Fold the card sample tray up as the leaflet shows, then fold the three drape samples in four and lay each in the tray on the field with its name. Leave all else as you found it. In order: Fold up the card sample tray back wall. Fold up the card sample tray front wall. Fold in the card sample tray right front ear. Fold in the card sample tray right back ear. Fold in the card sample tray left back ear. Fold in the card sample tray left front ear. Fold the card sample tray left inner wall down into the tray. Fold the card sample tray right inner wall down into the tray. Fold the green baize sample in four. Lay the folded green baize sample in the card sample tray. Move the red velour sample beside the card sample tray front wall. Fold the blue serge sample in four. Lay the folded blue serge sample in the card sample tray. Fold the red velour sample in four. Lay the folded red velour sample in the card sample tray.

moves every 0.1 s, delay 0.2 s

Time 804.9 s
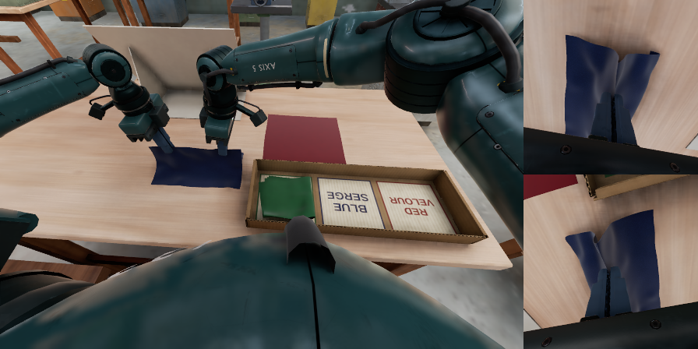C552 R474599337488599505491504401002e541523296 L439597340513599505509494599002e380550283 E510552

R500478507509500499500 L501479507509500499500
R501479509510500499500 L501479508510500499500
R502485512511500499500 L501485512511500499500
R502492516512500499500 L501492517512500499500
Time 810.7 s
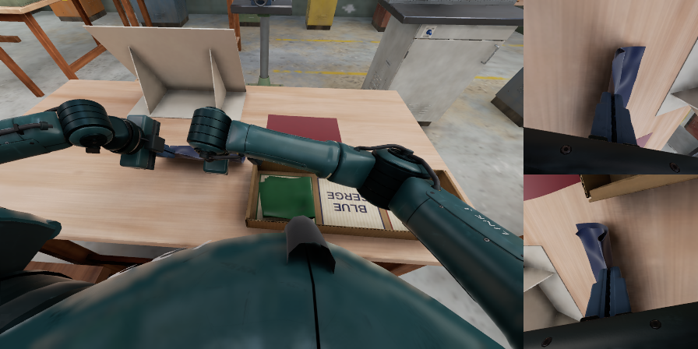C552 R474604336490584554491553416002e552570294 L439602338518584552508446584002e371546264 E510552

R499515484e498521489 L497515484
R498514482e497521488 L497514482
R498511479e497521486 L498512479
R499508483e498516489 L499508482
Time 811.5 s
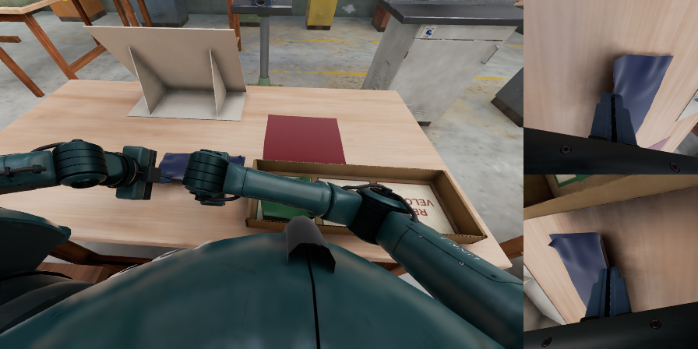C552 R473613323491584554492553416002e550585286 L438611325518584552508446584002e369541257 E510552

R500499500500500500519 L500500500501500500519
hold
R500499499
R500499498 L499499499
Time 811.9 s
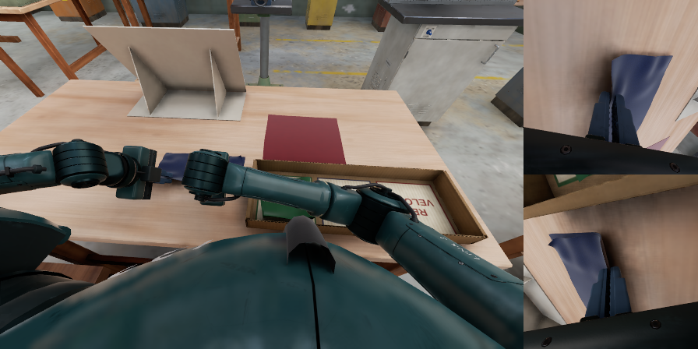C552 R473613323491584554492553416006e550585286 L438611325518583552508446584010e369541257 E510552

R501499498
R501498498499500500500 L500498499499499500500
R501496498497500500500 L500496498498499500500
R500493496495500501500 L500493495495500500500
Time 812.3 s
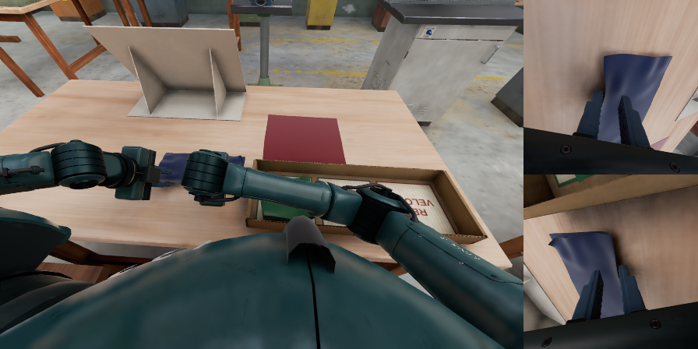C552 R473612322491584554492553416021e550585286 L437611325517583552508446584021e369541256 E510552

R499490494492500501500 L499490493492500501500
R498486490488500501500 L499486490487500501500
R498484488486499501500 L499484488485500501500
R499489491490499501500 L500489491490500501500
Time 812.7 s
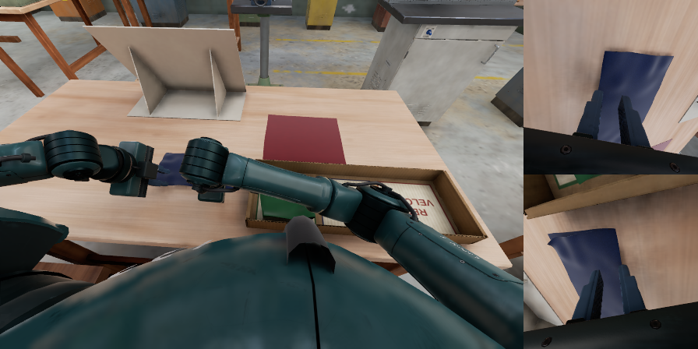C552 R473609320490588546491545411021e549584286 L437607323516588545508453588021e369540256 E510552

hold
L500500500
R499500500
R501498501499500500523 L500500501500501500524
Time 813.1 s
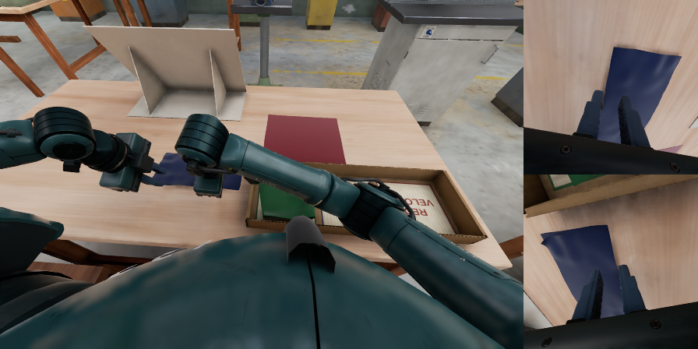C552 R473605317489593535491535407021e547583287 L437604320516593534508464593021e369540257 E510552

R508490509495497500500e509486510 L502498503498506503500
R517480518490493500500e514476516 L504495506496511507500
R521474524487491500500e515471517 L506494508494513509500
R521474523487490499500e514466517 L505494508494513509500
R521474523487491499500e515462516 L504494508495513509500
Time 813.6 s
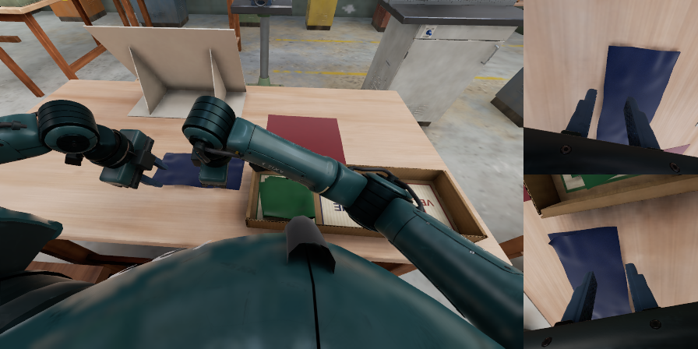C552 R476601321487595528496528404042e550578290 L438603321514594530517467593040e370543261 E510552

R524475523488492499500e516460514 L504494508495514509500
R535481523493495499500e524467510 L505494508495514509500e512507526
R546489522498499497500e535474505 L505495508495514508500
R553492521500501496500e538481501 L507497507496516506500
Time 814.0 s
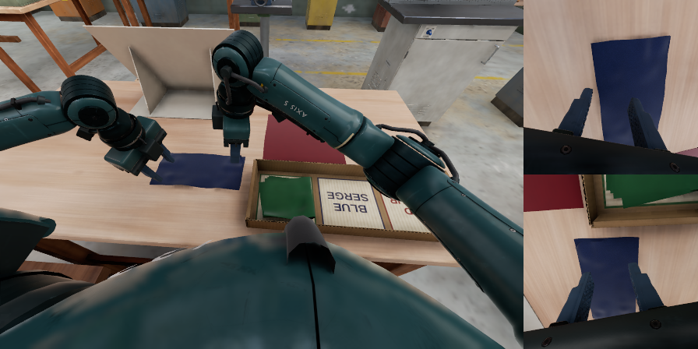C552 R485590330486599508509509401044e556563297 L440600324506598521539479590045e374548272 E510552

R552492520500501496500e535481499 L508501505497518503500
R550491520500502496500e533479497 L508503505498519502500
R548491520500502496500 L509504505498519502500
R548491519501501496500 L509504505498519502500
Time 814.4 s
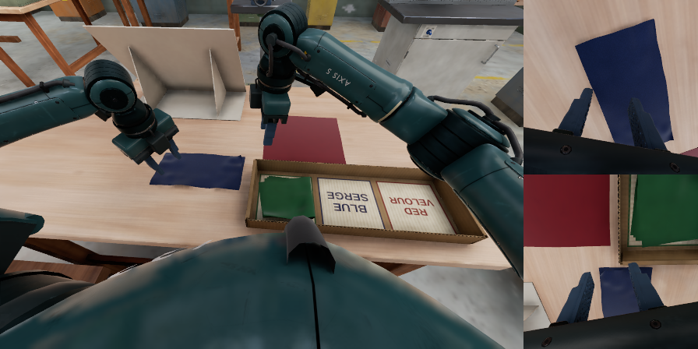C552 R505586339491599506510507401044e570553298 L442599327502599514560488579045e378551280 E510552

R548491519501501496500e523483495 L509504506498519501500
R549491520500501496500e522479494 L509503506498519501500
R549491520500501496500e518485494 L509503505498519501500
R550495514 L510504505498519501500
